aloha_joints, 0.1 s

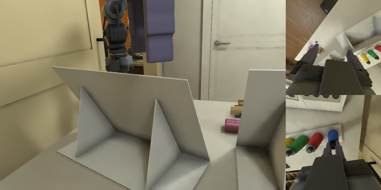R joints 39 81 -78 92 -51 -8 40, 316 -540 133, 0 0 -100, 84 -55 0, 17. L joints 116 -4 -122 117 -49 9 -153, 319 -25 330, 0 0 -100, 0 -100 0, 94. Torso joints 739. Base. Camera 382 242 355, -18 -93 -31, -98 21 -6
[2.026, -0.064, -2.132, 2.044, -0.857, 0.163, -2.677, 1.00, 0.674, 1.410, -1.360, 1.606, -0.894, -0.145, 0.706, 0.18, 0.739, 0.000, 0.000, 0.000]

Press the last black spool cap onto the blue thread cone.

[2.025, -0.065, -2.132, 2.043, -0.856, 0.162, -2.677, 1.00, 0.675, 1.412, -1.359, 1.607, -0.894, -0.146, 0.706, 0.45, 0.739, 0.000, 0.000, 0.000]
